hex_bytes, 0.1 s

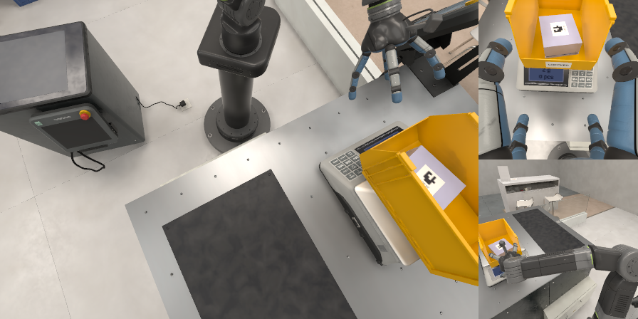R 364 483 312, 37 60 -71, -84 54 1, 150, tips 0 -86 146, 86 0 146, 0 86 146, -86 0 146. Camera 732, 0 97 26, 100 0 0

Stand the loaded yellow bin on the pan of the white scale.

done
